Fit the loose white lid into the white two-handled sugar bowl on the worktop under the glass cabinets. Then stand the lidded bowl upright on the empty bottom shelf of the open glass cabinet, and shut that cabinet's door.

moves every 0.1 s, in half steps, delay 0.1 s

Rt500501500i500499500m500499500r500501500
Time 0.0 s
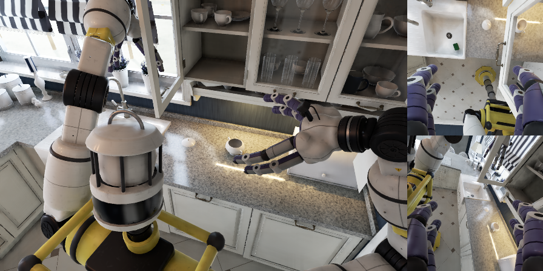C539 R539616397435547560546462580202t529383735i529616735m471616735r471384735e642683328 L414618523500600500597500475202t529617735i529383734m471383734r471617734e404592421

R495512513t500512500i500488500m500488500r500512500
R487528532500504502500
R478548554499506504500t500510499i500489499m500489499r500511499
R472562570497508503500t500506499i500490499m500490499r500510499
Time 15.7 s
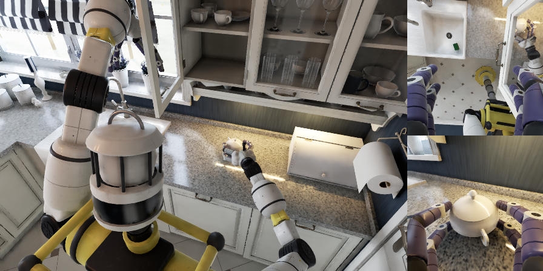C539 R548784562482531593598500519118t529426735i529569735m471566735r471434735e596772371 L414618523500600500597500475202t529617735i529383734m471383734r471617734e404592421

Rt500496500m500488500r500499500
Rt500501500i500495500m500497500r500503500
Rt500507499i500487499m500491498r500512498
Rt500515498i500480498m500486497r500521497
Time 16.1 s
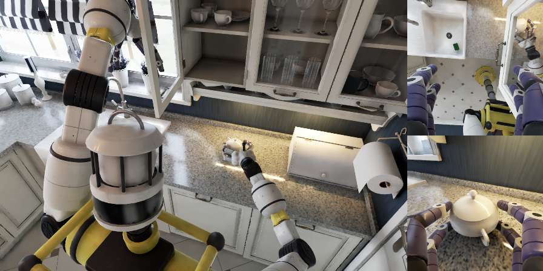C539 R548784562482531593598500519117t530427735i529570735m471560735r471436735e596772371 L414618523500600500597500475202t529617735i529383734m471383734r471617734e404592421

Rt500515499i500480498m500482497r500522497
hold
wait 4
R502498498
hold
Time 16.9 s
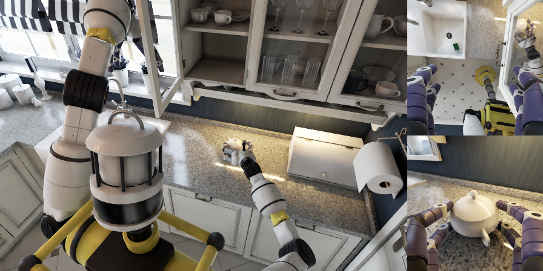C539 R548784562482531593598500519114t530430734i529569734m471559734r471438734e596772371 L414618523500600500597500475202t529617735i529383734m471383734r471617734e404592421

hold
hold
R499484496
R496464491
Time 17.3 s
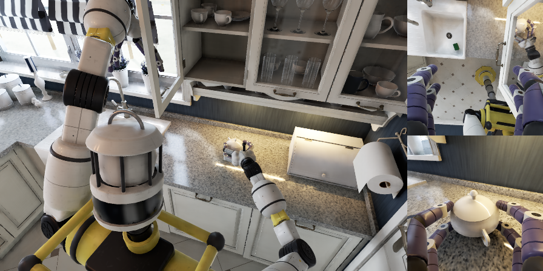C539 R548784562482531593598500519114t530430734i529570734m471559734r471438734e597772371 L414618523500600500597500475202t529617735i529383734m471383734r471617734e404592421

R491442486
R486426479500502500500
R477412472500504500500
R467406466500504500500
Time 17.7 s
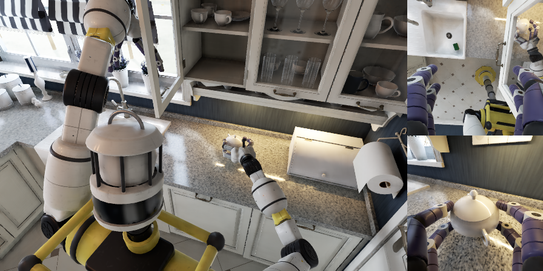C539 R546771558483531593598500518114t530430734i529570734m471559734r471438734e599771371 L414618523500600500597500475202t529617735i529383734m471383734r471617734e404592421

R459400464500506500500
R457404464500506500500
R455402463502506500500
R455406461500508498500
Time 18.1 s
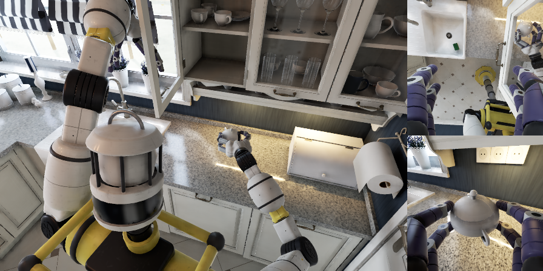C539 R536747548488531594599501512113t530430734i529569734m471559734r471438734e598768374 L414618523500600500597500475202t529617735i529383734m471383734r471617734e404592421

R453408463500508498500
R453402463502506500500
R455404463500506500500
R456404466500506500500
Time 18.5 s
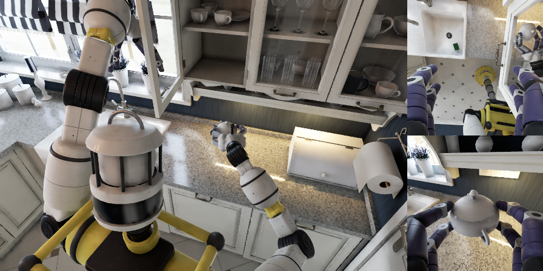C539 R528730541493531595600500507113t530431734i529569734m471559734r471438734e596764378 L414618523500600500597500475202t529617735i529383734m471383734r471617734e404592421

R456402468500506500500
R456400468500508500500e473452549
R457400472500508500500e468448552
R457396474500506500500e466438554
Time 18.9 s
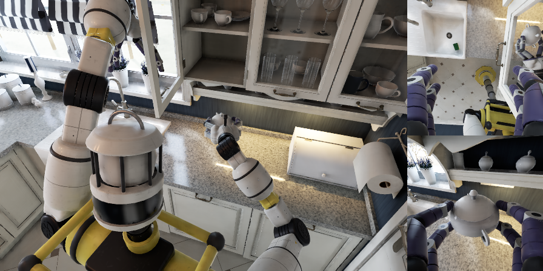C539 R518706533498531595600501502113t530431734i529569734m471559734r471438734e589752391 L414618523500600500597500475202t529617735i529383734m471383734r471617734e404592421

R462396479498506498500e468428552
R463392482500506498500e464422551
R464394486500508500500e460420551
R465392490500508500500e459416548
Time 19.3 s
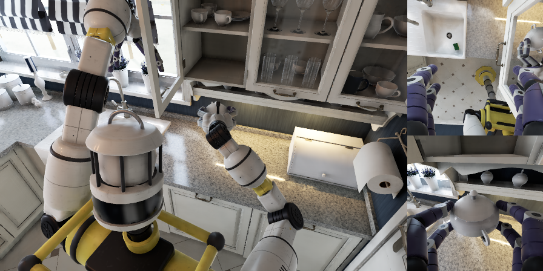C539 R510684528503531595600500497113t530431734i529569734m471559734r471438734e582736402 L414618523500600500597500475202t529617735i529383734m471383734r471617734e404592421

R468394497500506500500e460414542
R469390501502504500500e461412536
R472392504502504500500e456412533
R477394511502506498500e455414529
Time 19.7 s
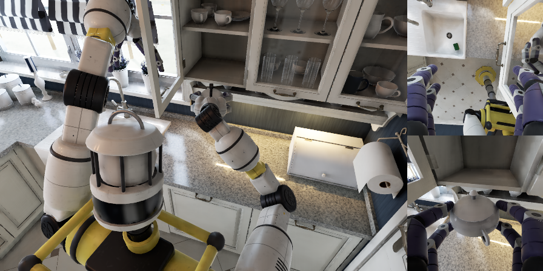C539 R504663528506532595600500493113t530431734i529569734m471559734r471438734e575721408 L414618523500600500597500475202t529617735i529383734m471383734r471617734e404592421

R484396527e460412522
R490404545502504500500e464414515
R502422566e490402500
R510442582504502499500e511394486
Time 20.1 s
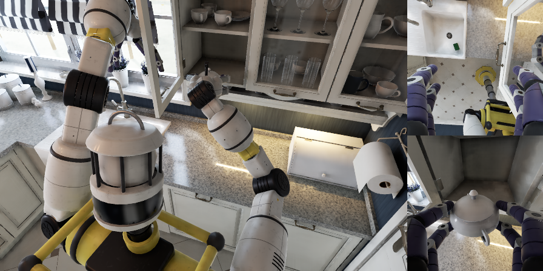C539 R501642536509533594599500490113t530431734i529569734m471559734r471438734e565700414 L414618523500600500597500475202t529617735i529383734m471383734r471617734e404592421

R526464594e519406480
R532484597e506450489
R539498603506496501500e497470495
R535508600e493476496
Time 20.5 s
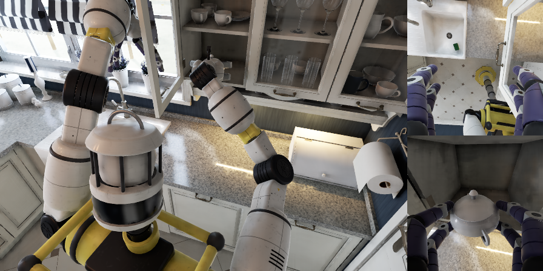C539 R506635558512534593599499487113t530431734i529569734m471559734r471438734e563678412 L414618523500600500597500475202t529617735i529383734m471383734r471617734e404592420

R539508601
R538506598i501480498m501482497r501520497
R530510585i501480498m501482497r501520497e466482507
R527510572i501480499m501482498r501520498e469480503
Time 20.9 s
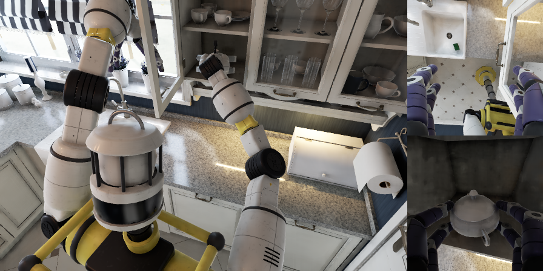C539 R514638582511534593599500489113t530431734i529569734m471559734r471438734e551669413 L414619523500600500597500475202t529617735i529383734m471383734r471617734e404592421

R523510552i501480499m501482498r501520498e477494503
R517514534i501480499m501482498r501520498
R509512516i501480498m501482497r501520497
R503504505i501480498m501482497r501520497
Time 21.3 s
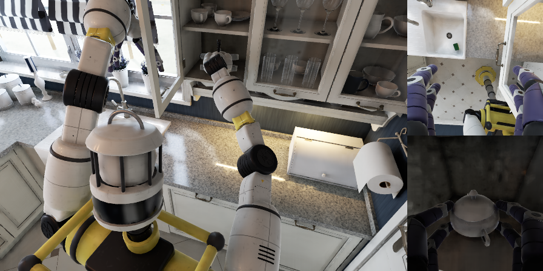C539 R517640591510533594599500489113t530431734i529569735m471559734r471438734e546667414 L414618523500600500597500475202t529617735i529383734m471383734r471617734e404592421

Ri501480498m501482497r501520497
Ri501481498m501482497r501520497
Ri501481498m501482497r501520497
Ri501481499m501482498r501520498
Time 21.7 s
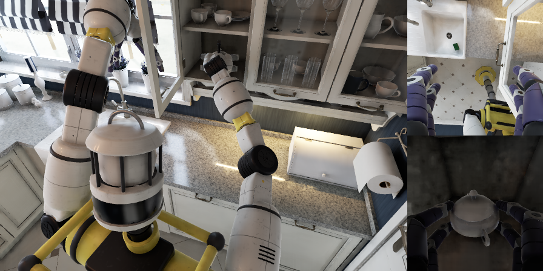C539 R518640591511531594599500489113t530431734i529569734m471559734r471438734e546668414 L414618523500600500597500475202t529617735i529383734m471383734r471617734e404592421

R498500500i502481499m502482498r502520498
Ri502481498m502482497r502520497
Ri502480498m502482497r502520497
Ri502480498m502482497r502520497
R500498500t499512499i502481498m502482497r502520497
Ri502481498m502482497r502520497
R500500500i502481499m502482498r502520498
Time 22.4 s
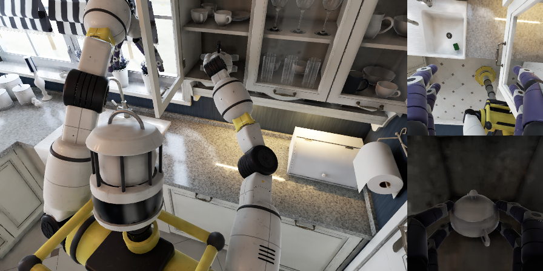C539 R518640591511531594599500489113t530431734i529569734m471559734r471438734e546669414 L414618523500600500597500475202t529617735i529383734m471383734r471617734e404592421

R500504500i502481499m502482498r502520498
R500508500i502481498m502482497r502520497
R500508500i502480498m502482497r502520497
R500506498i502480498m502482497r502520497
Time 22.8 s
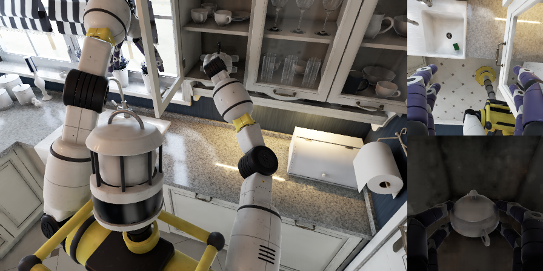C539 R518642591511531594599500489113t530431734i529569734m471559734r471438734e547669414 L414618523500600500597500475202t529617735i529383734m471383734r471617734e404592421

R500506498i502481499m502482498r502520498
R500510500i502481498m502482497r502520497
R500498500i502480498m502482497r502520497
Ri502480498m502482497r502520497
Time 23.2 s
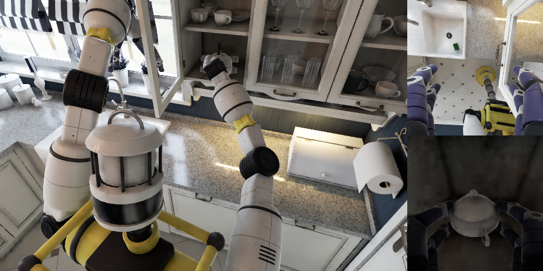C539 R518642591511530595599501489113t530431734i529569734m471559734r471438734e548671414 L414618523500600500597500475202t529617735i529383734m471383734r471617734e404592421

Ri502481499m502482498r502520498
Ri502481499m502483498r502520498
Ri502481499m502483498r502520498
Ri502480498m502482497r502520497
R500500500t499507500i501487500m501488499r501513499
Rt500502500i500497500m500497500r500503500
R498500498t500498500i500501500m500501500r500498500
R499500496t500496500i500503500m500503500r500496500
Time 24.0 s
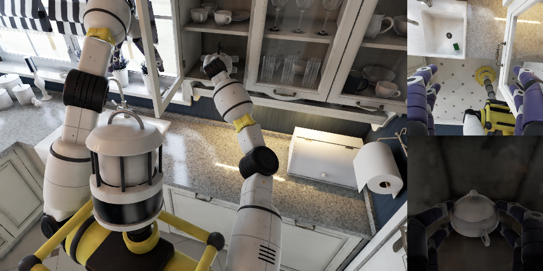C539 R517642591511531594599500489114t530430734i529570735m471560735r471437735e548670414 L414618523500600500597500475202t529617735i529383734m471383734r471617734e404592421

R498500491t500493500i500506500m500509500r500491500
R494500480t499482500i500520500m500528500r500475500
R489498467t499479500i500529499m500533500r500473500
R485498448t499485500i500519499m500522499
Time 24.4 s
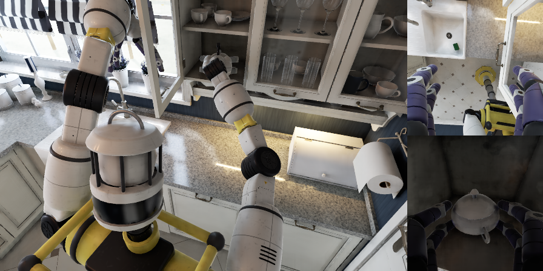C539 R517642588511531595599500489132t530421735i529579735m471571735r471426735e551671414 L414618523500600500597500475202t529617735i529383734m471383734r471617734e404592421

R481498430t500495500i500504499m500508499r500492499
R474498412i500496500r500498500
R469496399t500501500i500496500e557510482
R470496397e547506484
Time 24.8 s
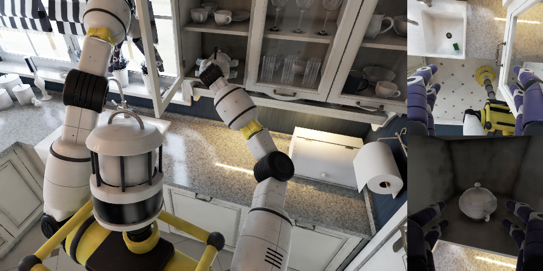C539 R511641570511529595599500489162t530407735i529594734m471593734r471407735e568675409 L414618523500600500597500475202t529617735i529383734m471383734r471617734e404592421

R470496397e538500484 L496496499502502500500
R470498397 L488482499505510497500e498496491
R474498396 L476466497510518492500e497492485
R486496395489502502500 L466452495513524488500e490488479
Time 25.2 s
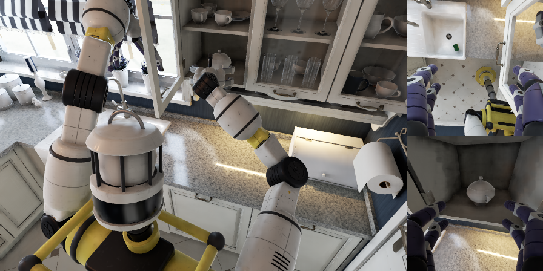C539 R505640547510529595599500489160t530407735i529593734m471593734r471407735e578677405 L412616523502600502595499469202t529617735i529383735m471383735r471617734e403591419

R507498395485502503500 L462444494515528487500e486488479
R530502400481502502500 L466442495517528487500e479484477
R551508407477504503500 L475444492517528487500e468484477
R567508419473504502500 L486444489517528489500e475488482
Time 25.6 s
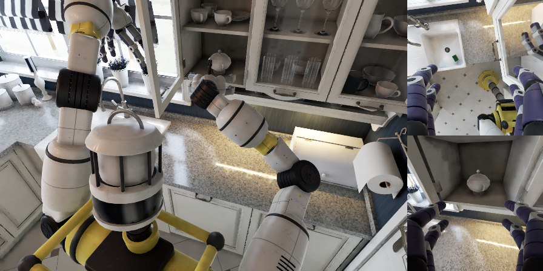C539 R506640526511534593599501488160t530407735i529593734m471593734r471407735e585675401 L406605522513599511587494451202t529617735i529383734m471383734r471617734e399588416

R574508424471506504500 L492444488517530489500e475488484
R578510427472506504500 L503444488517528487500e469486483
R578508425472506504500 L505444487517528487500e474490488
R578508423473506502500e549458445 L512444484515528487500e477492493
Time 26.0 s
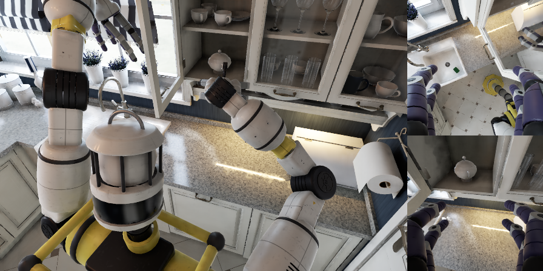C539 R524643506512550586599501486160t530407735i529593734m471593734r471407735e598673391 L405591520527594520571495430202t529617735i529383734m471383734r471617734e391585412

R580510426473506502500e559426419 L518444483516528485500e471490492
R581508422472506504500e562414403 L518444482516530485500e462490494
R579506419472504504500e554428405 L516446483515528487500e464492498
R578506423472502504500e546442412 L515454487513524488500e473494502
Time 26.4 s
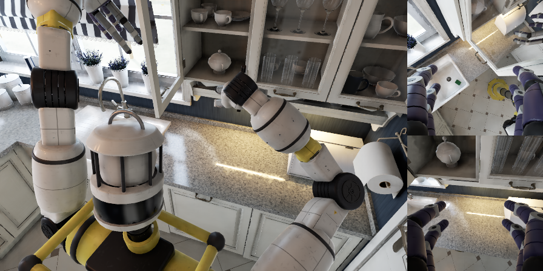C539 R541646489514564576598500482160t530407735i529593734m471593734r471407735e612659371 L409578516541588523552499415202t529617735i529383735m471383734r471617734e384583411

R577510429474504507500e537448416 L514466491508518490500
R564506441478504505500e527460432 L511478494506514491500
R542502456483502504500e515478462 L505486495503510495500
R521502480 L500492498501504496500
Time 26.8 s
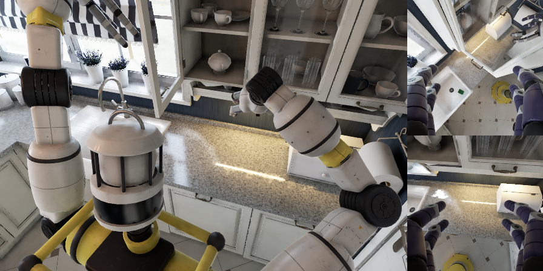C539 R555648475514573567598500480160t530407735i529593734m471593734r471407735e619653358 L412571514548584524541502409202t529617735i529383734m471383734r471617734e381583411

hold
hold
hold
hold
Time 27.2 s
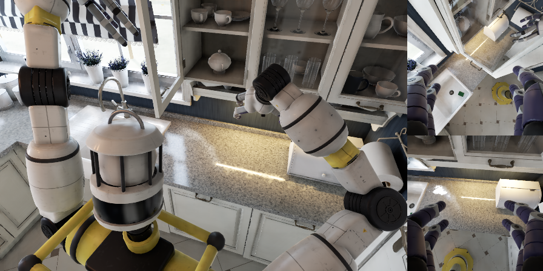C539 R557648473513576563598500480160t530407735i529593734m471593734r471407735e620652356 L412570514550584523540502408202t529617735i529383734m471383734r471617734e380583411

hold
R500500500
R500498500
R500498498
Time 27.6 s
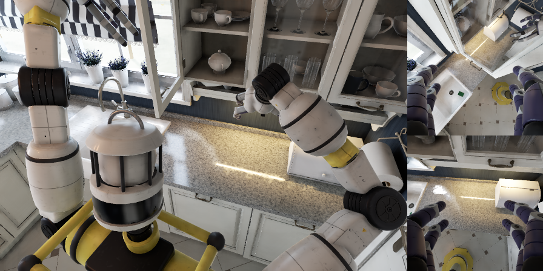C539 R557648472513576563598500479160t530407735i529593734m471593734r471407735e619652356 L412570514550583523540502408202t529617735i529383734m471383734r471617734e380583411

hold
hold
L519500498
L536500494
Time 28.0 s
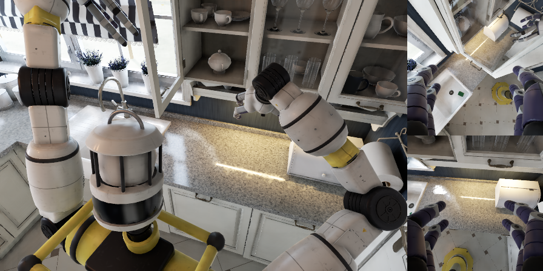C539 R557648472513576563598500479160t530407735i529593734m471593734r471407735e619652356 L413570514550583523540502408202t529617735i529383734m471383734r471617734e381583411

L543502489
L544504487496498499500e532504493
L548508486493498496500e534506495
L556512488491496496500e530506494
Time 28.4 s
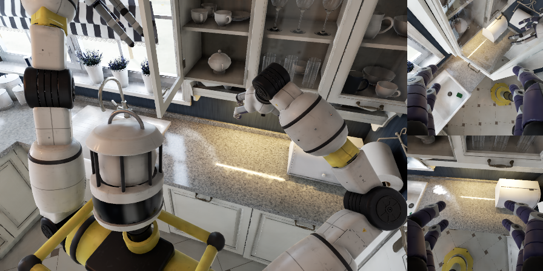C539 R557648472513576563598500479160t530407735i529593734m471593734r471407735e619651356 L422570511550584522541499409202t529616735i529383734m471383734r471617734e387583409

L570514487487494493500
L585516486485494493500
L591520487483492492500
L590520493481492492500
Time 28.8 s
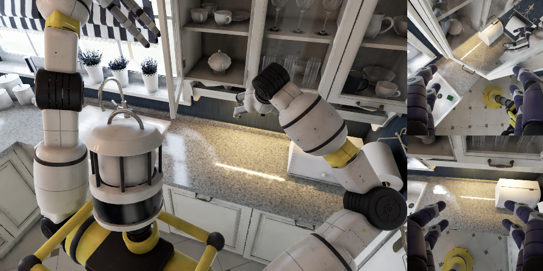C539 R557648472513577563598500479160t530407735i529593734m471593734r471407735e619652356 L436573509553583517544490411202t529616735i529383734m471383734r471617734e393585409

L587522497479490491500
L584522500478488489500
L585522504478488489500
L585522506476488489500
